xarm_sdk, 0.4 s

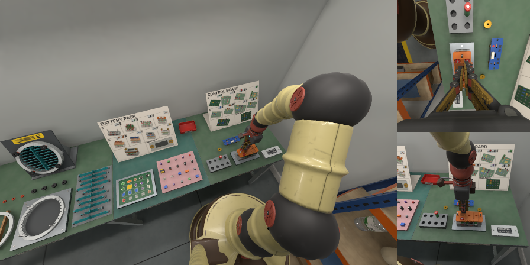R 460 -130 133, 0 0 -100, 96 28 0, 1. Base. Camera 46 187 941, 56 -3 -83, -5 -100 0
arm.set_servo_cartesian([460.4, -130.1, 133.1, -180.0, 0.0, 106.0])
arm.set_gripper_position(7)
base.move(0.0, 0.0, 0.0)

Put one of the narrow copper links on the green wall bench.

arm.set_servo_cartesian([525.2, -151.2, 135.4, -179.8, -0.1, 106.0])
arm.set_gripper_position(0)
base.move(0.1, 0.1, 0.0)
